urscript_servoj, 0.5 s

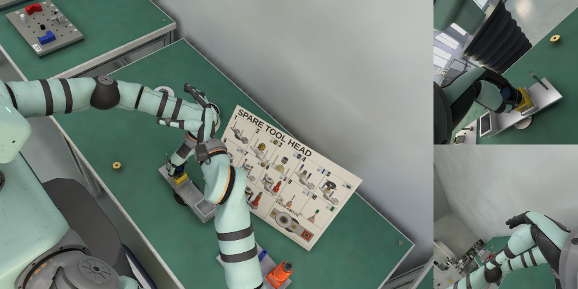R joints 43 56 -16 129 -93 36 -112, 377 -57 517, -31 95 -2, 95 31 9, 81, tips 13 -10 103, 18 89 104, 3 90 105. L joints 75 10 -74 46 148 -120 -83, 432 -2 108, 0 -1 -100, 99 14 0, 28, tips 12 -19 104, 20 -59 105, 5 -60 105. Torso joints 327. Base. Camera 92 -428 1080, 42 36 -83, 75 -66 10
servoj([0.7452, 0.9855, -0.2840, 2.2559, -1.6231, 0.6273, -1.9562]) # right
rq_move(0) # right
set_thumb([0.013, -0.010, 0.103]) # right
set_index([0.018, 0.089, 0.104]) # right
set_middle([0.003, 0.090, 0.105]) # right
servoj([1.3051, 0.1787, -1.2989, 0.8008, 2.5819, -2.0868, -1.4564]) # left
rq_move(167) # left
set_thumb([0.012, -0.019, 0.104]) # left
set_index([0.020, -0.059, 0.105]) # left
set_middle([0.005, -0.060, 0.105]) # left
set_torso([0.327])
set_base([0.000, 0.000, 0.0000])

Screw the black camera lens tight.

servoj([0.7523, 0.9853, -0.2874, 2.2550, -1.6289, 0.6274, -1.9483]) # right
servoj([1.3821, 0.0014, -1.4120, 0.7601, 2.5036, -2.5264, -1.9797]) # left
rq_move(214) # left
set_thumb([0.012, -0.030, 0.102]) # left
set_index([0.019, -0.054, 0.105]) # left
set_middle([0.005, -0.054, 0.104]) # left
set_torso([0.326])
set_base([0.000, 0.000, -0.0004])
